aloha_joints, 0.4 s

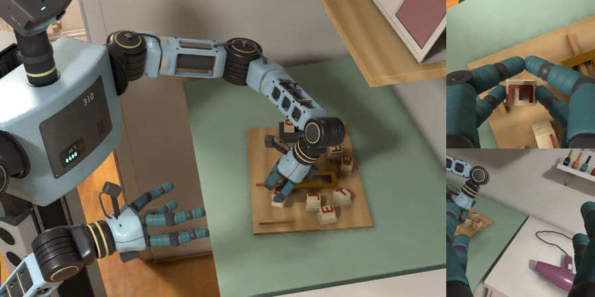R joints 12 33 9 132 -90 61 -131, 466 -137 361, 53 85 -7, 83 -49 28, 112, tips 19 -66 131, 19 66 131, -19 66 131, -19 -66 131. L joints 72 44 -80 76 100 -108 -48, 433 257 84, -53 -8 -84, -15 99 0, 0, tips 19 10 127, 19 -4 124, -19 -21 131, -19 21 131. Torso joints 705. Base. Camera 996 -805 1141, -43 66 -61, 87 49 -8
[1.252, 0.775, -1.404, 1.329, 1.738, -1.892, -0.834, 0.00, 0.019, 0.010, 0.127, 0.019, -0.004, 0.124, -0.019, -0.021, 0.131, -0.019, 0.021, 0.131, 0.209, 0.582, 0.159, 2.298, -1.577, 1.062, -2.282, 1.00, 0.019, -0.066, 0.131, 0.019, 0.066, 0.131, -0.019, 0.066, 0.131, -0.019, -0.066, 0.131, 0.705, 0.000, 0.000, 0.000]

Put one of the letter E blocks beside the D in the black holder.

[1.281, 1.101, -1.384, 1.466, 1.973, -1.723, -0.408, 0.00, 0.019, 0.009, 0.126, 0.019, -0.002, 0.124, -0.019, 0.001, 0.122, -0.019, -0.001, 0.122, 0.211, 0.583, 0.160, 2.298, -1.577, 1.063, -2.279, 1.00, 0.019, -0.066, 0.131, 0.019, 0.066, 0.131, -0.019, 0.066, 0.131, -0.019, -0.066, 0.131, 0.704, 0.000, 0.000, 0.000]
